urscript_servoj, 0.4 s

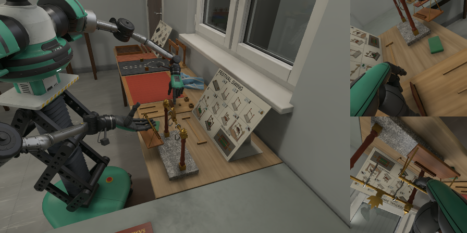R joints 48 45 -101 114 -57 -46 -61, 430 -8 209, 77 45 45, 31 35 -88, 96, tips 15 -25 116, 21 118 116, 4 119 118, -13 119 114, -29 116 93. L joints 65 54 -97 49 142 -62 -89, 469 381 69, -17 -9 -98, -45 89 0, 72, tips 15 12 123, 15 -106 124, 6 -44 75, -10 -40 66, -21 -39 59. Torso joints 335. Base. Camera 643 -688 697, -12 81 -58, 99 15 1
servoj([0.8333, 0.7935, -1.7672, 1.9822, -1.0031, -0.8070, -1.0660]) # right
rq_move(0) # right
set_thumb([0.015, -0.025, 0.116]) # right
set_index([0.021, 0.118, 0.116]) # right
set_middle([0.004, 0.119, 0.118]) # right
set_ring([-0.013, 0.119, 0.114]) # right
set_little([-0.029, 0.116, 0.093]) # right
servoj([1.1332, 0.9379, -1.6907, 0.8500, 2.4806, -1.0746, -1.5606]) # left
rq_move(63) # left
set_thumb([0.015, 0.012, 0.123]) # left
set_index([0.015, -0.106, 0.124]) # left
set_middle([0.006, -0.044, 0.075]) # left
set_ring([-0.010, -0.040, 0.066]) # left
set_little([-0.021, -0.039, 0.059]) # left
set_torso([0.335])
set_base([0.000, 0.000, 0.0000])

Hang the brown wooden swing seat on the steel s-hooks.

servoj([0.8442, 0.8669, -1.7399, 1.8952, -1.0718, -0.7599, -0.9161]) # right
set_index([0.022, 0.118, 0.116]) # right
set_middle([0.004, 0.119, 0.117]) # right
set_ring([-0.012, 0.119, 0.114]) # right
set_little([-0.028, 0.117, 0.093]) # right
servoj([1.1300, 0.9334, -1.6900, 0.8423, 2.4826, -1.0763, -1.5644]) # left
rq_move(64) # left
set_middle([0.006, -0.043, 0.075]) # left
set_torso([0.336])
set_base([0.000, 0.000, -0.0002])
